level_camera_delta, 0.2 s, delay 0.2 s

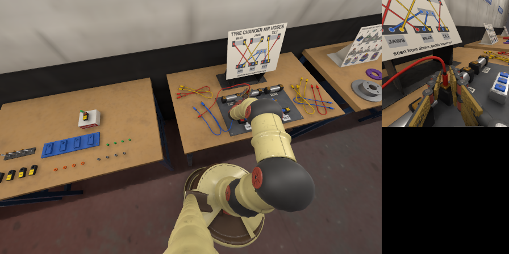R 441 777 658, 55 15 82, 83 0 -55, 21. Base. Camera 866, 0 91 42, 100 0 0

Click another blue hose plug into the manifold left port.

R474457470502499501504 B500500500
